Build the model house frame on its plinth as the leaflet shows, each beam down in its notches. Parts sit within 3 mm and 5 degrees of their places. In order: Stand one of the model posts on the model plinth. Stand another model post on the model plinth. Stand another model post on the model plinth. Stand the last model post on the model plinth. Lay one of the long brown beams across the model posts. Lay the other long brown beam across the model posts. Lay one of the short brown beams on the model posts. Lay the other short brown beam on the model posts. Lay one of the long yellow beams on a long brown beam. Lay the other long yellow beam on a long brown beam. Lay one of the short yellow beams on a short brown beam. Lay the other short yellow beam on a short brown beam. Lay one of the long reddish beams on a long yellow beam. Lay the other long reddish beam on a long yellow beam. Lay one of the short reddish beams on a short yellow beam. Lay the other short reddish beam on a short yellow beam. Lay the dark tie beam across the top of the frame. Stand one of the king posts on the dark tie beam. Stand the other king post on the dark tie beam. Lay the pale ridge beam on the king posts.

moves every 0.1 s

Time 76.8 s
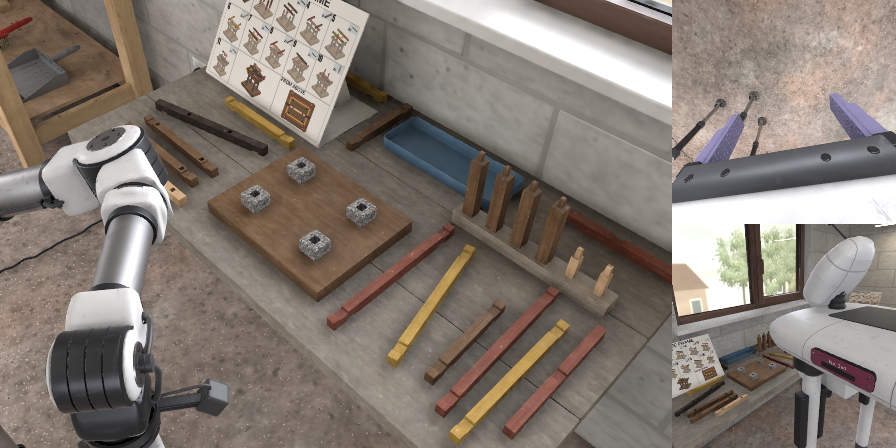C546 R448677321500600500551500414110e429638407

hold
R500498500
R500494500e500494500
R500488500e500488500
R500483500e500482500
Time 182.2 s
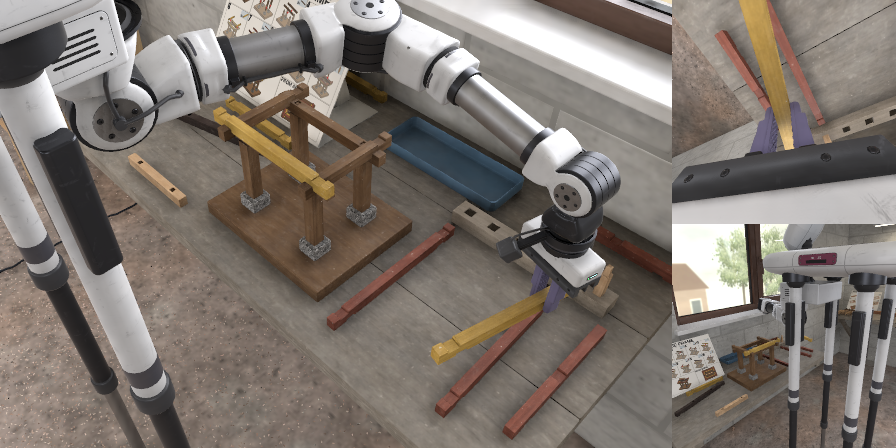C546 R572693398500600500453500588018e507617459

R481457525500519501500e482478530
R476464531500519501500e477482535
R473470536500519501500e473486538
R470476538500519501500e469486538
R467482538500519501500e466489537
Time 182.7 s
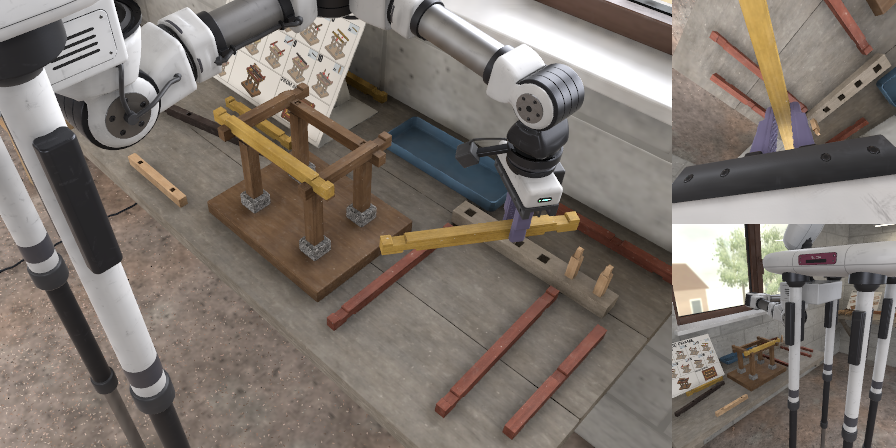C546 R559674415501600500487500599018e494607477

R465488539500519501500
R464491541500519501500
R463494543500519501500
R462497544500518501500
R463499543499518500500
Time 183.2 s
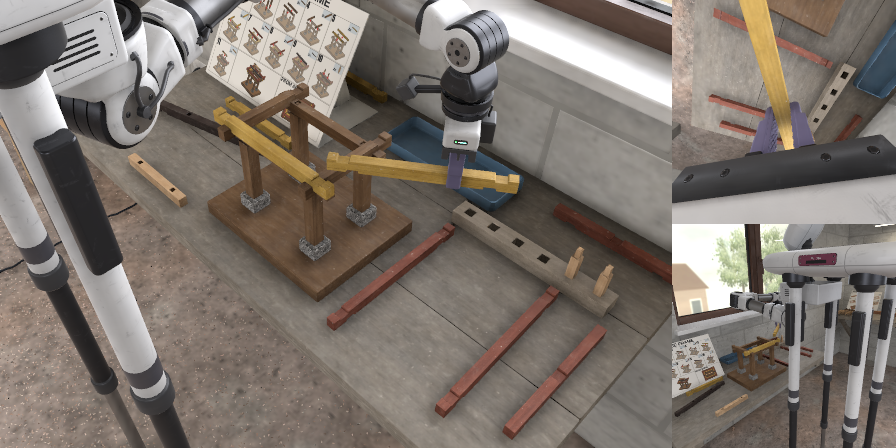C546 R541669435500600500520500598018e471604496

R464499542499519500500
R464499543500519501500
R464498543501519501500
R464499544500519501500
R465500544500518501500
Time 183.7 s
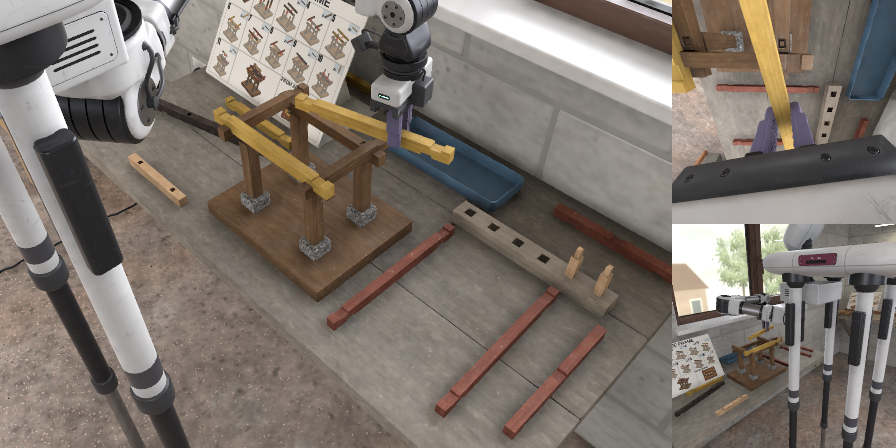C546 R520668461500600500556500583018e442606508

R466503543500516500500
R469508540500513500500
R477514529500508501500e465513503
R485517518501504501500
R493512508
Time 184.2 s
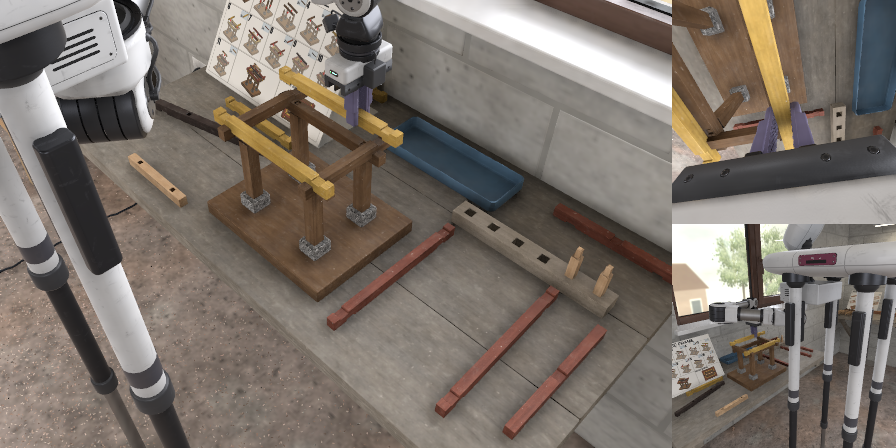C546 R506673478500600499571501570018e421611510

R498504502
R500500500500500500500
hold
R500500500
R500501500
R500503500
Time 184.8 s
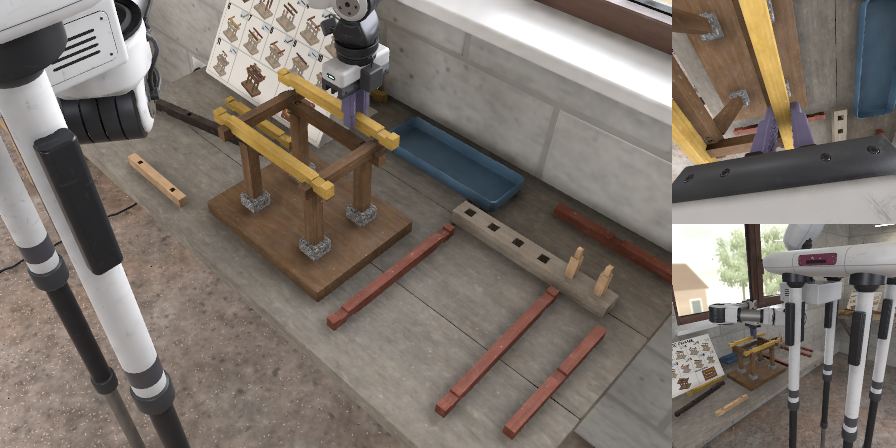C546 R505675479500600500572500570018e420612510

R500504500
R500505500
R500506499
R500506499
R500504500
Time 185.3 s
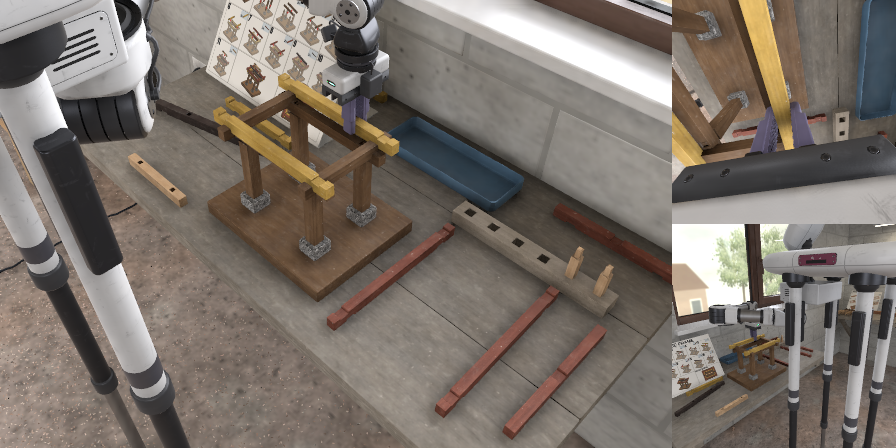C546 R505678479500600500572500570018e420613510

hold
hold
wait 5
R499500501500500500515
hold
R500500500
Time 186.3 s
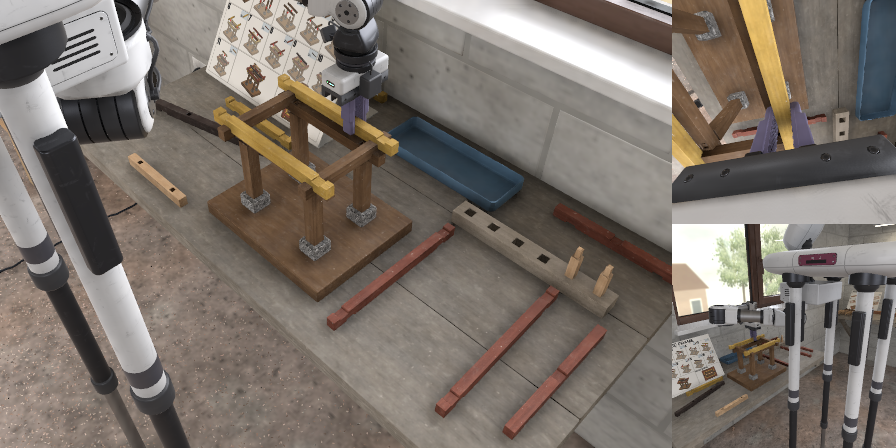C546 R505678479500600500572500570018e420613510

hold
hold
hold
R500492501
R500478502501500500500
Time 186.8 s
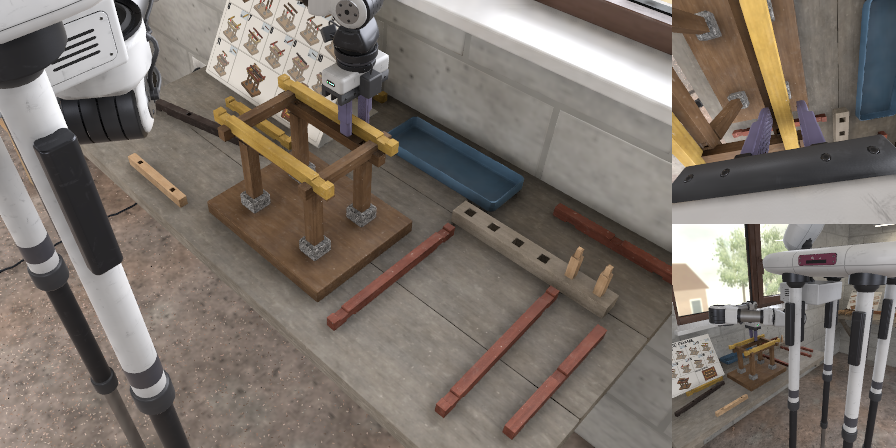C546 R505677479500600500572500570033e420613510

R503474513504499500500
R507483529508499499500
R510496541511498499500
R510508544513497500500
R510515543514497500468
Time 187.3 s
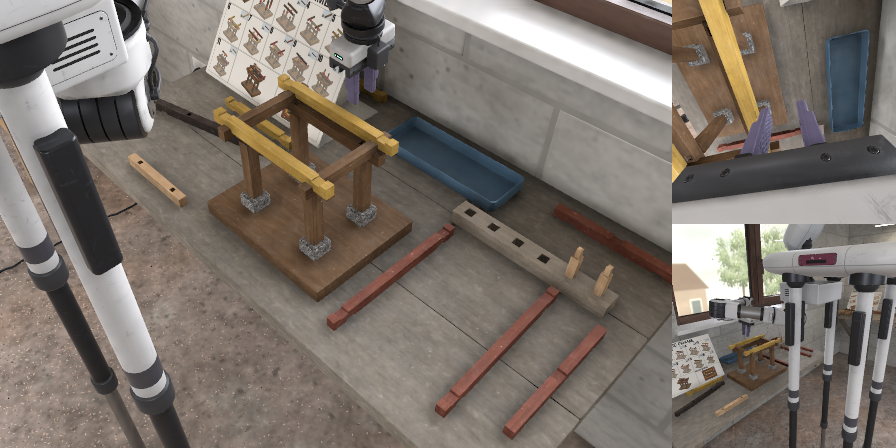C546 R509671495501599515569489571033e421606510

R510518541515497500500
R510520540515497500500
R510521540515497500500
R509520540515497501500
R509520539515498501500
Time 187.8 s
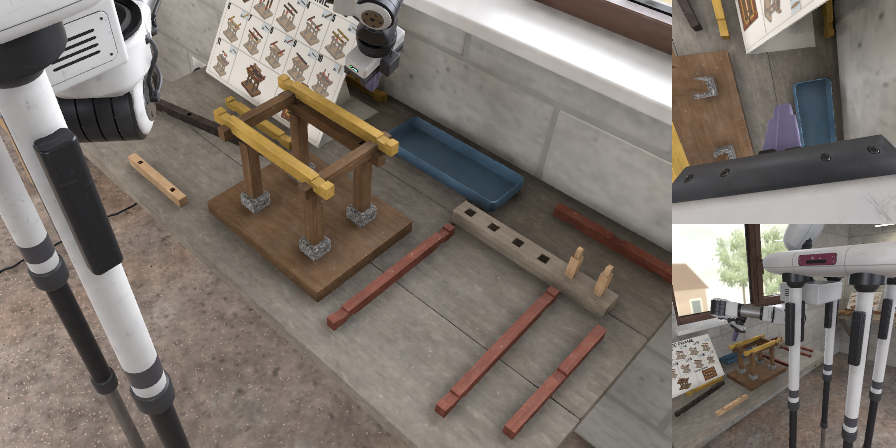C546 R514682517498591541566470569000e429606510

R509520538515498501500e519510500
R509520538514497502500e520513500
R508519539514497502500
R507520540515497502500
R507522541513498502500
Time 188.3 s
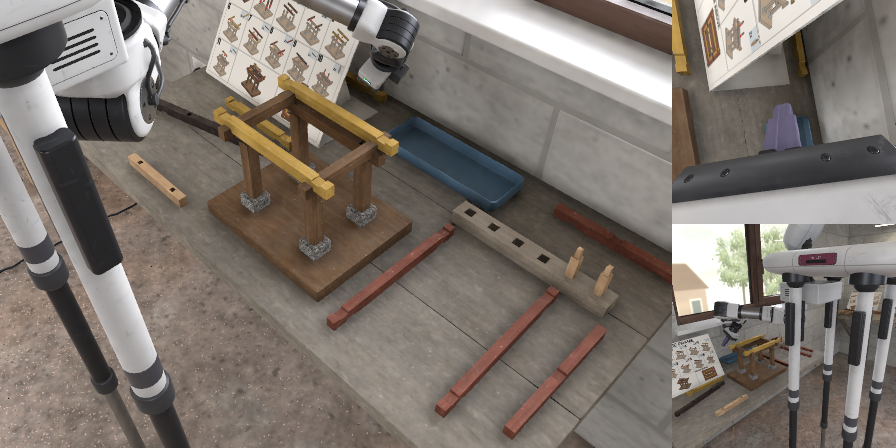C546 R518692539492577563564455563000e440613509

R508526543508499501500
R508529544504499500500
R508530543502500500500
R506531541
R502532540
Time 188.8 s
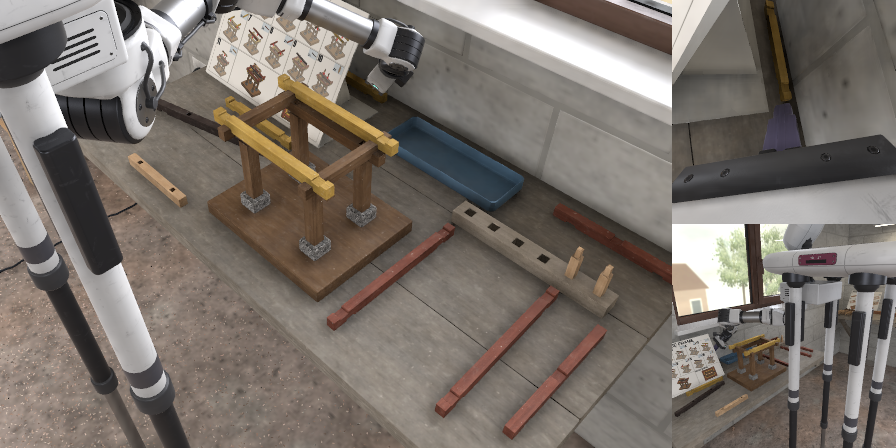C546 R522707562489572569563451560000e449624508

R500530535
R499524527
R498516516
R499508506
hold
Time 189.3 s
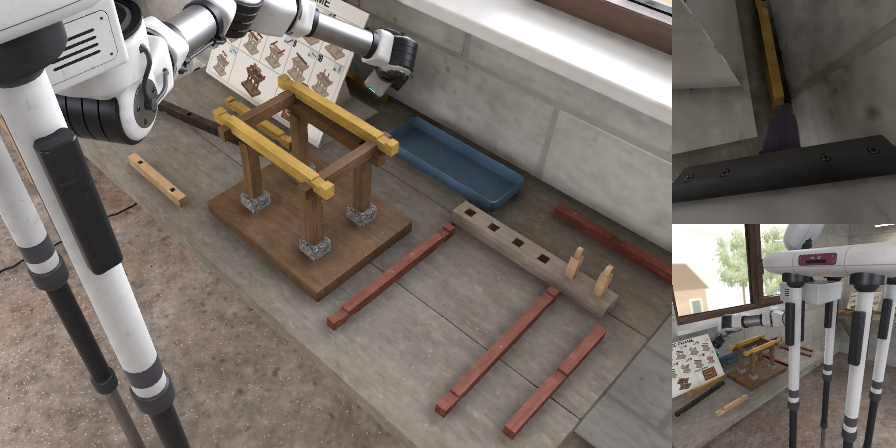C546 R522718574490571569563451560000e453633505

hold
R500501500
hold
R500504505
R499510513
R498515517
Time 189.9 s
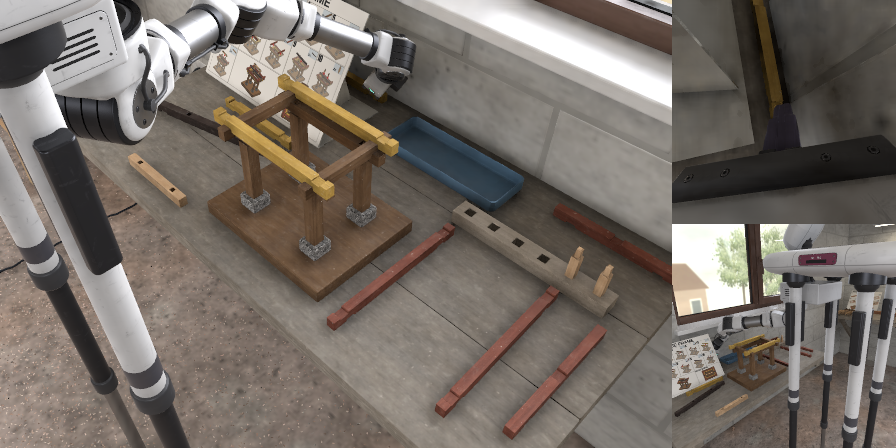C546 R521721578490572569563451560000e454635505

R498517516
R499516510
R500511504
R505506497
R512504489
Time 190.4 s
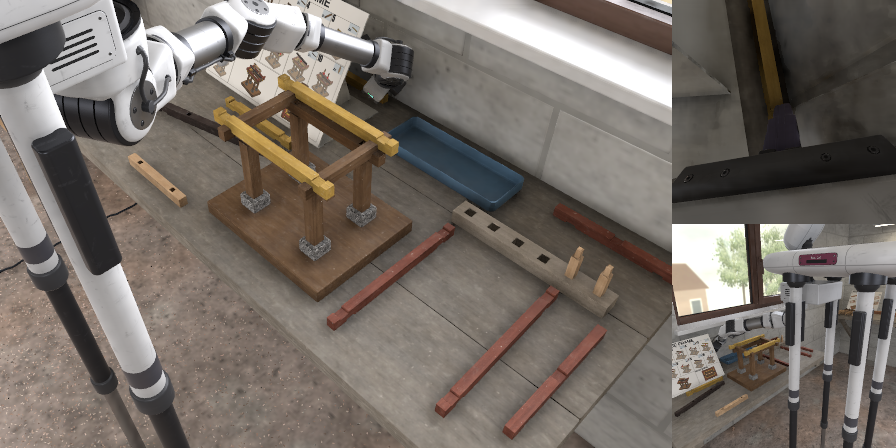C546 R522726581490571570563451560000e458641502

R519505481
R522505477
R524505474
R524505474
R525505474
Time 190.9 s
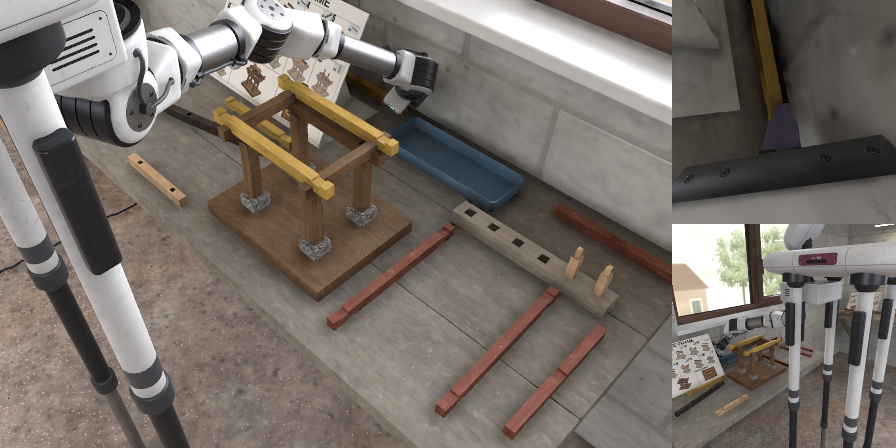C546 R534726569490571570563450559000e465641499

R525506474
R524506474
R524506473
R523506474
R521506477
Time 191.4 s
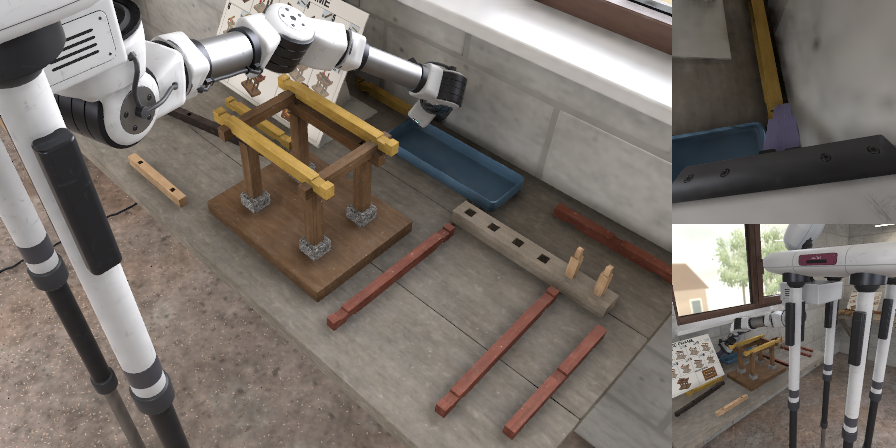C546 R546726557490570570563450559000e474642493

R515502483
R508496490
R502490495498501499500
R496485495497501498500
R493486495494503496529
